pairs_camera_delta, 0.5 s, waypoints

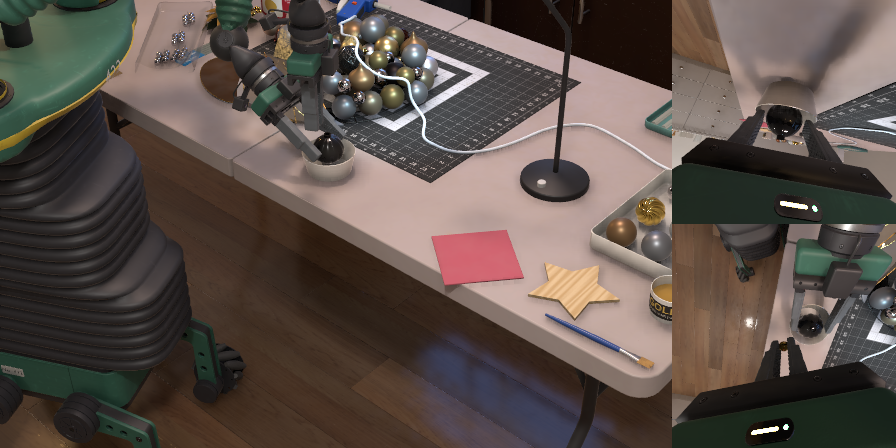R -39 -181 1919, 4 80 59, 30 -57 76, 14. L -19 -147 2022, 69 73 -5, 58 -50 64, 67. Base. Camera 1882, -4 -80 -60

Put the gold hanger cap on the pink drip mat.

R: position x=+0 y=+0 z=+0 grip=-14 | L: position x=-33 y=-35 z=+5 rotation rx=+2.3 ry=-2.2 rz=+2.4 grip=+20
